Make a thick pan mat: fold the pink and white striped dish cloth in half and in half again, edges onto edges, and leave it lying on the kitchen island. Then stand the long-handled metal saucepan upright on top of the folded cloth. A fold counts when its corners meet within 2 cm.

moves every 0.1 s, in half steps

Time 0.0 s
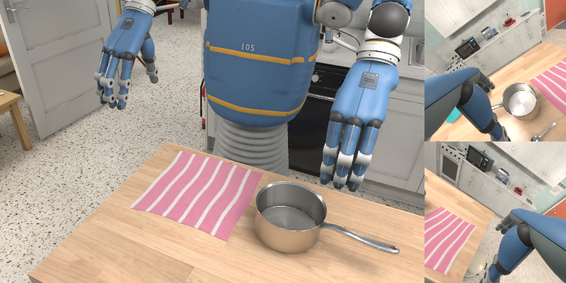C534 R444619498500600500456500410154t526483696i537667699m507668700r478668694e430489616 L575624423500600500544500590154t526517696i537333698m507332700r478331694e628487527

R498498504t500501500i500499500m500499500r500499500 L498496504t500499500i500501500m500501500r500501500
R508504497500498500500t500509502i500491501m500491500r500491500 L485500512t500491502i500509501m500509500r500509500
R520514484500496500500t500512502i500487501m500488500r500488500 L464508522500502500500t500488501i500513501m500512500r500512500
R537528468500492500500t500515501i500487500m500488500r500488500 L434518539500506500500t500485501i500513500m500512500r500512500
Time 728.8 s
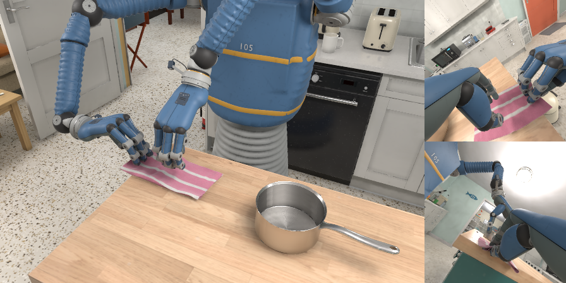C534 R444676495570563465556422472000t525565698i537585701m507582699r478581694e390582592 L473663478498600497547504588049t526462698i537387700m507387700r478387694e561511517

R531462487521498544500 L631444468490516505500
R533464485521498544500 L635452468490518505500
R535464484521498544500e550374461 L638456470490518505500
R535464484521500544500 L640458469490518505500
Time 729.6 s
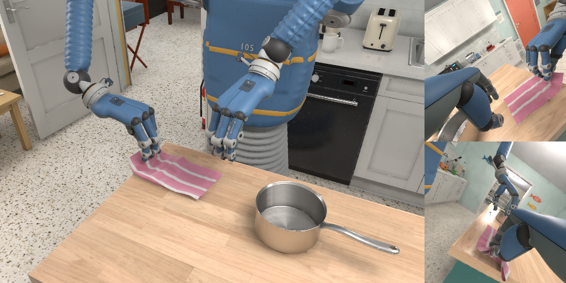C534 R451669491534592483583462459000t525565698i537585701m507582699r478581694e405540584 L511650467488598485561519577050t526463698i537387700m507387700r478387694e614505504

R542472482521500544500 L647496466489520511500e643510505
R542472480521500544500 L648496468489520509500e646514513
R546474479521500544500 L650496468489518509500e649522521
R548474477521500544500 L646496471489518509500e652528526
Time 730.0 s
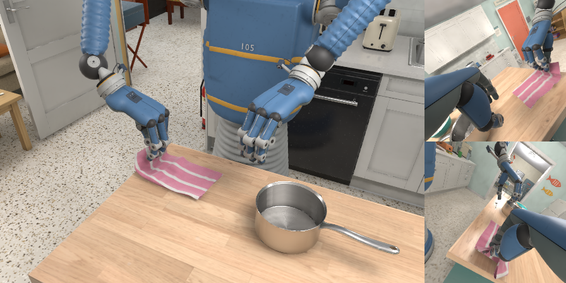C534 R457666488509600496589490455000t525565698i537585701m507582699r478581694e425524574 L535648461477595479569531566050t526463698i537387700m507387700r478387694e640508506

R548476477521500544500 L626498473491514509500e640538528
R548478477519500546500 L601500481492512505500
R548480475519498544500 L563500489496506502500
R552482474519498544500 L532500495
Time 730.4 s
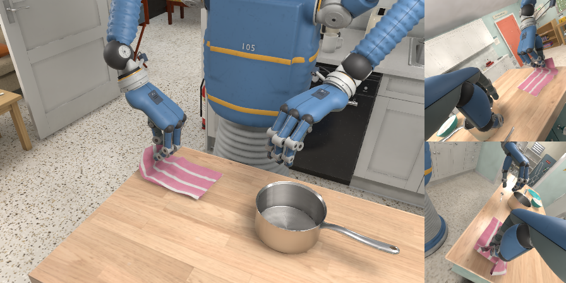C534 R464662484486599508588516456000t525565698i537585701m507582699r478581694e454516565 L552648457470592477572538558050t526463698i537387700m507387700r478387694e663514511

R553486472521498544500e683522447
R561492469521500544500e672540450
R565496467521500544500e642554455
R569498469518500542500e598562458
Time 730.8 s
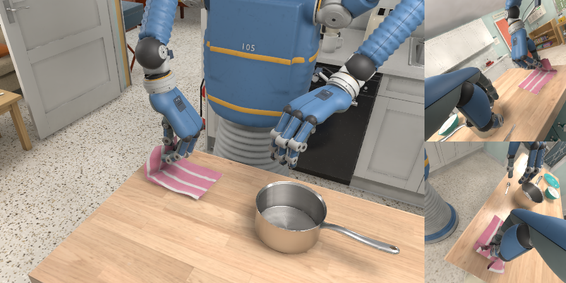C534 R471661480463591519582542460000t525565698i537585701m507583699r478581694e481518558 L554648456471593477572537558050t526463698i537387700m507387700r478387694e664514511

R562498473516498537500e552562462
R548498479511498531500e517558466
R529498485506500519500e499544474
R513496493501500510500e492530483
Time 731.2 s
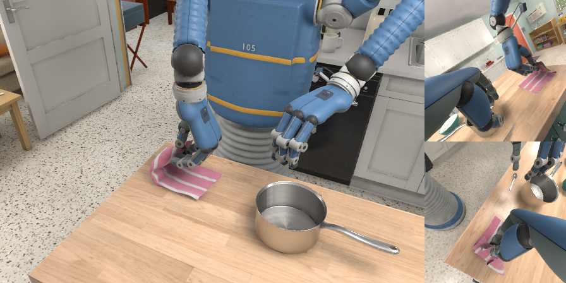C534 R478660476448581527573559464000t525565698i537585701m507583699r478581694e489526553 L554648456471593477572537558050t526463698i537387700m507387700r478387694e663514511

L498496504
R500496502
hold
hold
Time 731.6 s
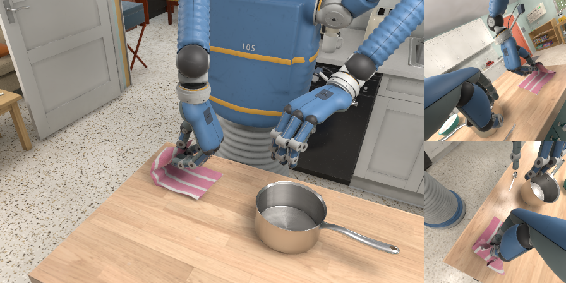C534 R479660475446580527571561464000t525565698i537585701m507583699r478581694e488526553 L554648456471593477572537558050t526463698i537387700m507387700r478387694e664514511

hold
hold
R496498504 L496496504
R495498507 L493496507
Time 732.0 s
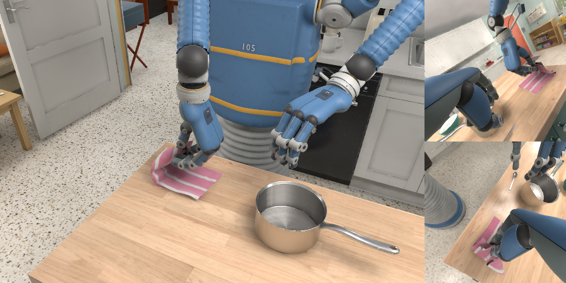C534 R479660475446580527571560464000t525565698i537585701m507583699r478581694e488526553 L554648456471593477572537558050t526463698i537387700m507387700r478387694e664514511

hold
hold
hold
hold
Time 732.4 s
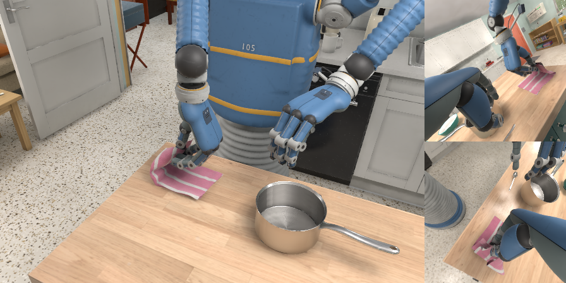C534 R479660476446580527571560464000t525565698i537585701m507583699r478581694e488526553 L553648457471593477572537558050t526463698i537387700m507387700r478387694e663513511

R512502497502500504500e498534482
R525508489505500510500e497554472
R544516479510500515500e494584458
R555522472510498521500e493610448
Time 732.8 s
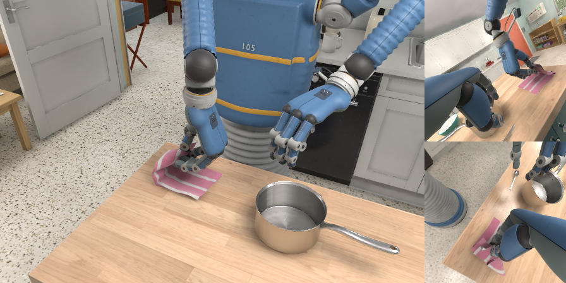C534 R483662473442576529568565467000t525565698i537585701m507583699r478581694e487530551 L553648457471593477572537558050t526463698i537387700m507387700r478387694e663513511

R561524467510498521500e490628447
R561528467508498521500e491644449
R559530470506500517500e493652454
R553532472503500514500e498660458
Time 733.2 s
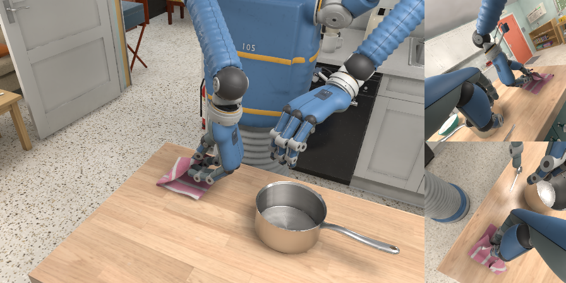C534 R492666468434567533561574471000t525565698i537585701m507583699r478581694e486548544 L553648456471593477572537558050t526463698i537387700m507387700r478387694e663513511

R544530477503500510500e503654470
R531524485e503636476
R515514494500500504500e508598485
hold
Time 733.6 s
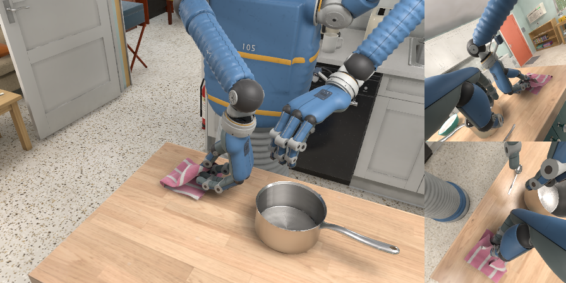C534 R498669465432565534558576472000t525565698i537585701m507583699r478581694e484566540 L553648456471593477572537558050t526463698i537387700m507387700r478387694e662513511

hold
R499498506
hold
R498498504
hold
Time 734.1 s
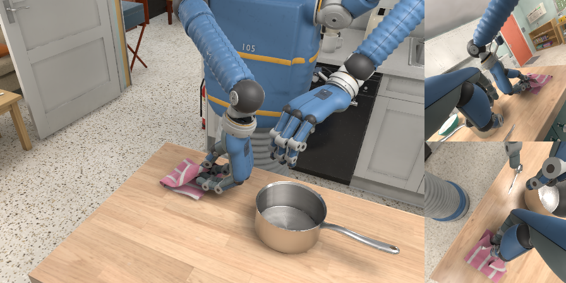C534 R497670465431564534558577472000t525565698i537585701m507583699r478581694e484567540 L553648457471593477572537558050t526463698i537387700m507387700r478387694e663513511

L498496502
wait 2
R501500510
R504504516
R506504515
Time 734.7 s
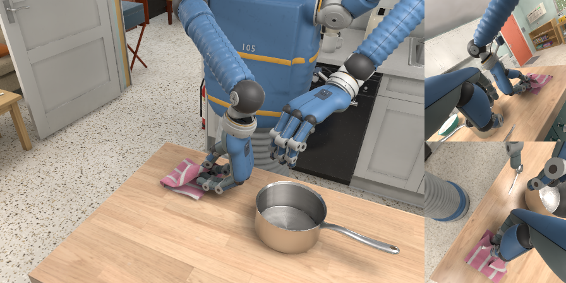C534 R498671465431564534558577472000t525565698i537585701m507583699r478581694e484567540 L553648456471593477572537558050t526463698i537387700m507387700r478387694e663513511

hold
hold
hold
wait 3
R497496506t505529488i499479491m500494496r500501500
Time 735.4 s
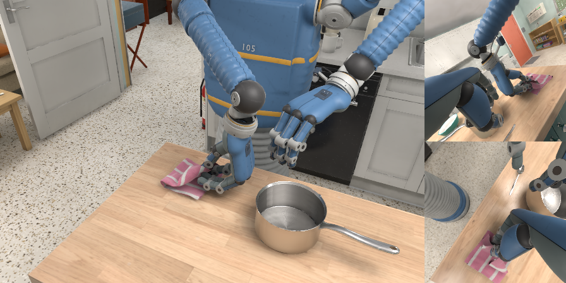C534 R498671466431564534558577472000t525565698i537585701m507583699r478581694e483567540 L553648456471593477572537558050t526463698i537387700m507387700r478387694e663513511

R495494507t503513494i500492496m500502498r500507500
R495492507t502494499i500506498m500511500r500514500
R495490507t501486500i500513500m500513501r500515500
R497490506498502498500t501484502i500512500m500512502r500509500
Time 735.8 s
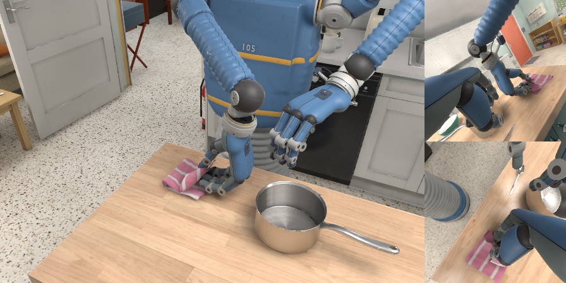C534 R498670466431564534558576472012t526557697i537595701m507595699r478596694e483566540 L553648456471593477572537558050t526463698i537387700m507387700r478387694e663513511

R500492504498502496500t500490502i500506500m500505501
R512494499495502490500t500498500i500500499
R525496491492500483500t500501500i500498499m500499500
R543492483487500475500
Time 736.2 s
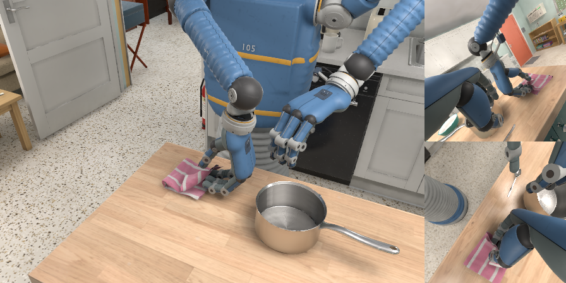C534 R500670465435569532562572469019t526552698i537597700m507597700r478597694e481564540 L553648456471593477572537558050t526463698i537387700m507387700r478387694e663514511

R552486478483500468500
R554470478480500462500
R544452481480500458500
R521426490480500458500e398462521
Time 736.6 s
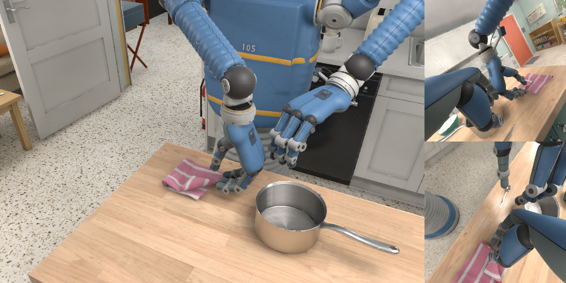C534 R509668461447581526572559464019t526553698i537597699m507597700r478598694e473559542 L553648456471593477572537558050t526463698i537387700m507387700r478387694e663514511

R496408498479500456500
R467402510479502456500
R448408518482502458500
R454434517489502469500
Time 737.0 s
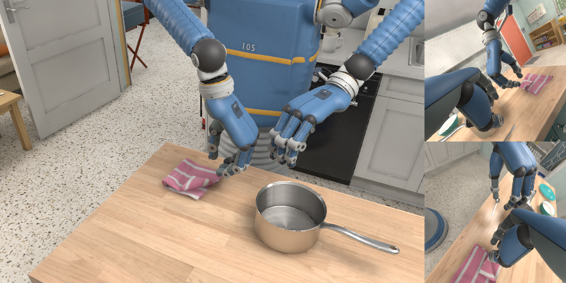C534 R506654461469594513584534458019t526553698i537597699m507597700r478598694e450548549 L553648457471593477572537558050t526463698i537387700m507387700r478387694e663513511

R471460513
hold
hold
R500498502502500500500
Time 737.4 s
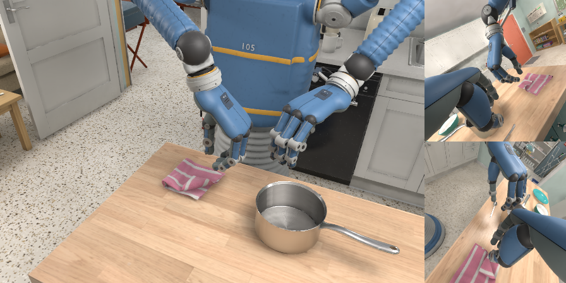C534 R505651461474596513586529457019t526553698i537597699m507597700r478598694e442547553 L554648456471593477572537558050t526463698i537387700m507387700r478387694e663514511

hold
hold
R495496507496506496500t500492500i500508500m500508500r500508500
R495496507489514493500t500484500i500517500m500517500r500517500
